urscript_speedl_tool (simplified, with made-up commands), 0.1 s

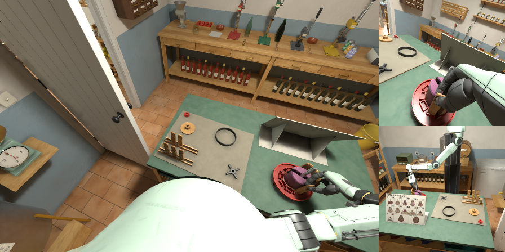R 579 732 187, -27 96 6, 14 -2 99, 3, tips 19 45 149, 30 67 150, 7 68 150, -13 52 67. Base. Camera 895, 0 80 60, 100 0 0

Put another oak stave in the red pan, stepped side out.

speedl(in_tool([0.003, -0.001, 0.006, 0.00, 0.00, 0.00]), a=5)
rq_move(255)
set_thumb([0.000, 0.000, 0.000])
set_index([0.000, 0.000, 0.000])
set_middle([0.000, 0.000, 0.000])
set_ring([0.000, 0.000, 0.000])
set_base([0.000, 0.000, 0.00])
